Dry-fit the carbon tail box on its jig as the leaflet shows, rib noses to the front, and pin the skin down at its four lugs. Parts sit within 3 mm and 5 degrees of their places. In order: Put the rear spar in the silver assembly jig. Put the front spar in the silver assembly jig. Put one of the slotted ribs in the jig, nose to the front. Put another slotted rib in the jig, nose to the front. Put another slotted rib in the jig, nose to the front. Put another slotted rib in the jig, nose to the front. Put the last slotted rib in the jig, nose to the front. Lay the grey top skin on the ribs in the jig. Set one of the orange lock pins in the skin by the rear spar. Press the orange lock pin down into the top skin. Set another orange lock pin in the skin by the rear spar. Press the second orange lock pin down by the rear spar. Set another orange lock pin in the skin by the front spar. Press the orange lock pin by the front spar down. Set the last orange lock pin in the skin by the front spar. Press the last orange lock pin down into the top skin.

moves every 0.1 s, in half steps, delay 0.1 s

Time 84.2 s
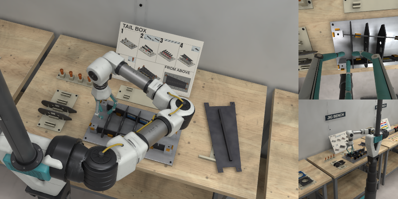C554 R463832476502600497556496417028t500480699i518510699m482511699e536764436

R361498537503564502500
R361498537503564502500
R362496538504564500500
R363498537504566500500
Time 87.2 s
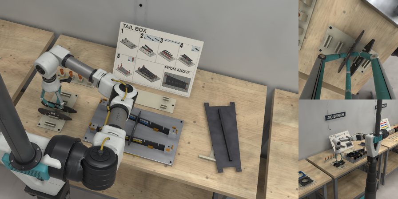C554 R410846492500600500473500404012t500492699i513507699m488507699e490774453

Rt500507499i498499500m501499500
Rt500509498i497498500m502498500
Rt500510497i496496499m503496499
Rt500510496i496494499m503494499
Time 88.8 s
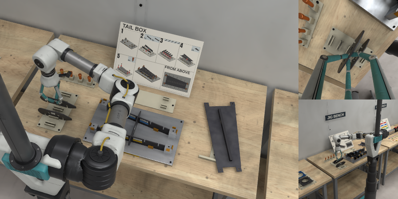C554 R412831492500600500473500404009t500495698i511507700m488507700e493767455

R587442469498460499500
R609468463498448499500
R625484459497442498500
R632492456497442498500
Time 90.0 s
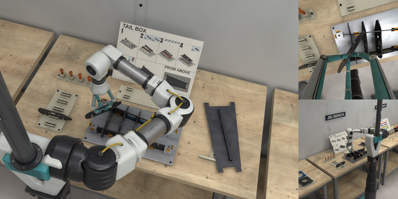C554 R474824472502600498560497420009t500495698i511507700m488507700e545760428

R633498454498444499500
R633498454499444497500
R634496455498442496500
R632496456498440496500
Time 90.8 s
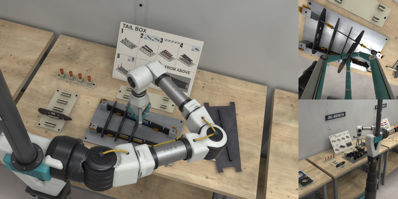C554 R513825459504600499594495465009t500495698i511507700m488507700e567754393

R547528483
R524524491
R509514496
R501504498500500500500
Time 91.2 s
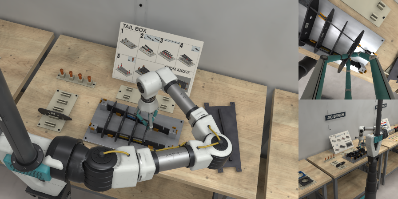C554 R519829457505600499596495472009t500495698i511507700m488507700e568754388

hold
hold
hold
R496498495500500496500
R494500494500498493500
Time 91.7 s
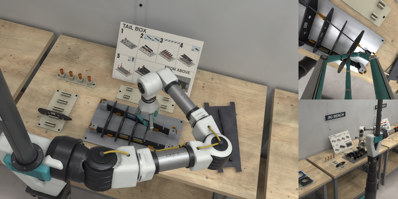C554 R519829457505600499596494472009t500495698i511507700m488507700e568754388

R494504494500498493500
R495508497
R497512498
R497514498
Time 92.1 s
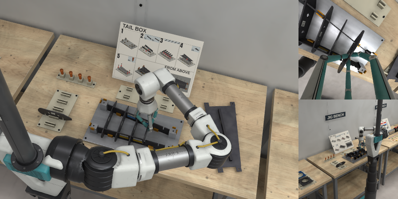C554 R519831457508600498596491473009t500495698i511507700m488507700e568755389

R497520498
R497524498
R497528498
R498532499
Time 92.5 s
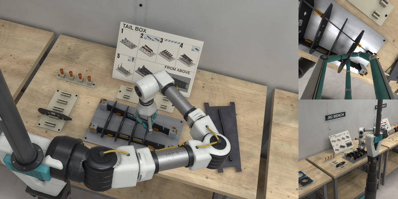C554 R519834457508600498596491473009t500495698i511507700m488507700e568756389

R498534499
R498534499
R498532499
R497528498
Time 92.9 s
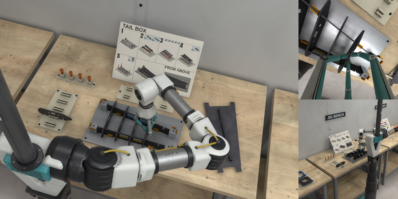C554 R519840457508600498596491473009t500495698i511507700m488507700e567758389

R497522498
R497516498
R498510499
hold
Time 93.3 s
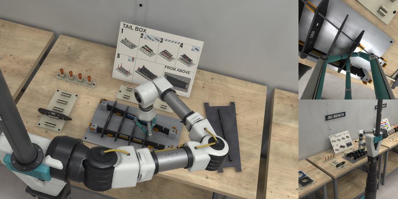C554 R519844457508600498596491473009t500495698i511507700m488507699e567759389

hold
Rt500501500i500499500m501500500
Ri500499500m500500501
Rt500499500i501500500m499500500
R501496498i501500500
R501482498t500499500i502500500m498500500
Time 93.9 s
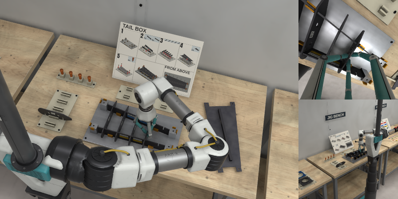C554 R519844457508600498596491473011t500493699i512508700m488508700e567759389

R497462498t500498500i503501500m497501500
R476442502t500493500i505503500m495503500e500478512
R449432508500504500500t500488500i505503500m494503500
R423444513500522500500i503501500m497502500
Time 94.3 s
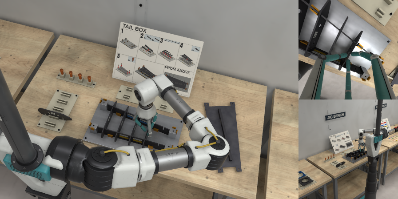C554 R515836458508600499595492471027t500482699i518511700m482510700e567757391

R403462520501544503500
R385480524501556503500
R370490525501560503500
R360496526501558503500
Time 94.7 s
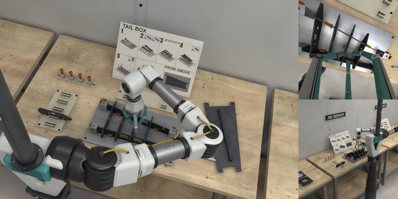C554 R500832461506600497586493449029t500479699i518510700m482511700e561759405

R358496527501558503500
R355496527503558502500
R356496526503558502500
R355498527503558502500e415524592
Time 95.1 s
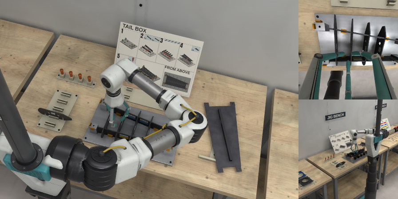C554 R478832466504600496565494424029t500479699i518510700m482511700e549765422

R356498526503556502500
R356498526503556502500
R356498526503556502500
R356498526503558502500
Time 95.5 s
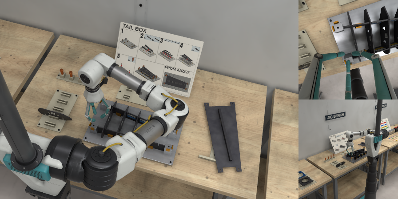C554 R455832471502600497539496408029t500479699i518510700m482511700e533769436

R356498526503558502500
R356498526503558502500
R356498526503558502500
R361498524504562500500
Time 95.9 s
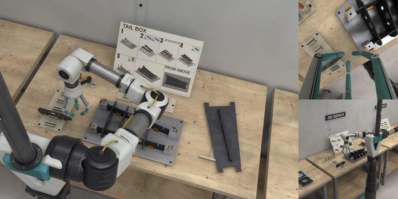C554 R433832475501600497508497400029t500479699i518510700m482511700e514772447

R370500522504562500500e393490542
R382508520504554500500e404486535
R399516518504540500500
R423528513504526500500
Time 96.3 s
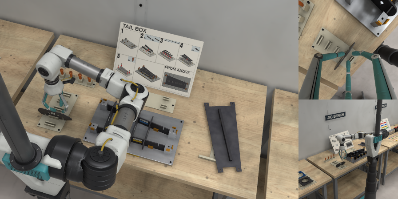C554 R412834480500600499476499403029t500479699i518510700m482511700e497771453

R447534508
R470528504
hold
R494506499
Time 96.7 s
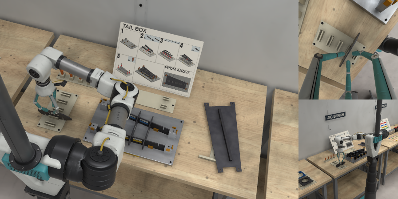C554 R407838481500600500472500404029t500479699i518510700m482511700e491772454

hold
hold
hold
R497514498
R497528498
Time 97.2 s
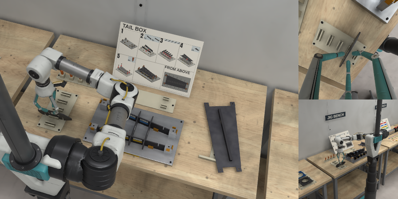C554 R407839481500600500472500404029t500479699i518510700m482511700e491773454

R497538501499498502500
R498538503
R501528503
R499516502500500500500
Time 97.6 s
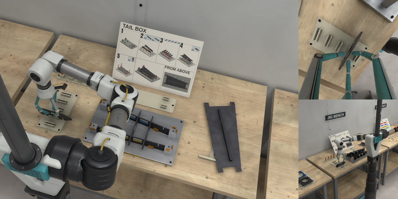C554 R407845481500600500473500404029t500479699i518510700m482511700e491775453

hold
hold
hold
hold
Rt500512501i493496500m507496500
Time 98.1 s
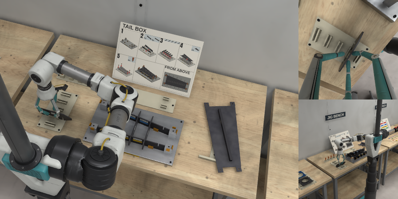C554 R407846481500600500473500404029t500479699i518510700m482511700e491776453

hold
Rt500514499
hold
Rt500506498
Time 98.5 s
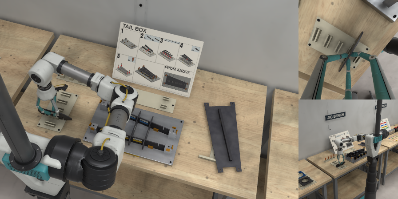C554 R407846481500600500473500404011t500493699i512507700m488508700e491776453

Rt500508497i499498498m501498499
Rt500510497i498497498m501496499
Rt500511496m501495498
Ri498494498m501493498
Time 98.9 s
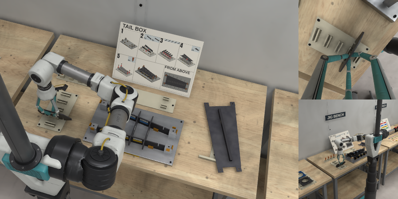C554 R407846481500600500473500404009t500496699i512509699m488509699e491776453

Rt500510496i498491498m501491498
hold
hold
R499486497
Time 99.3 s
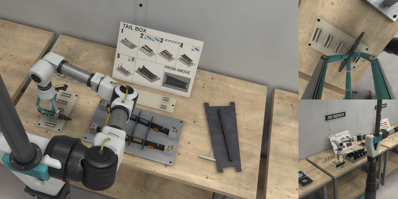C554 R407846481500600500473500404009t500496699i512508699m488508699e491776453

R499472497
R498446499
R499426497
R515404495
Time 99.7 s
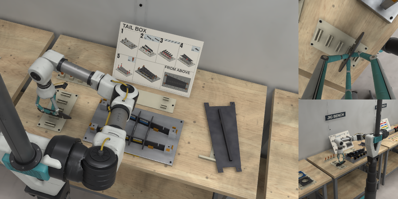C554 R407837481499600500473500404009t500496699i512508699m488508699e492773454

R537398489500496500500
R570416483498480499500
R597444475498462499500
R620470472497450498500
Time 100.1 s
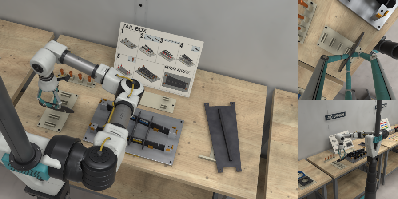C554 R416826479500600500481500402009t500496699i512508699m488508699e501766454

R634486468497446498500
R639494467497448498500
R640496465496448500500
R640498465497450498500
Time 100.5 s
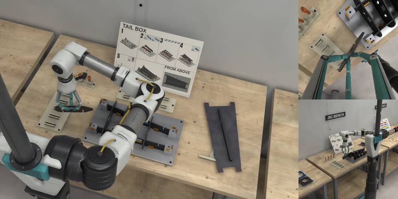C554 R438824474500600499510499401009t500496699i512508699m488508699e521764446

R640498465497450498500
R639498467498450499500
R640498465497450498500
R640496465497448498500
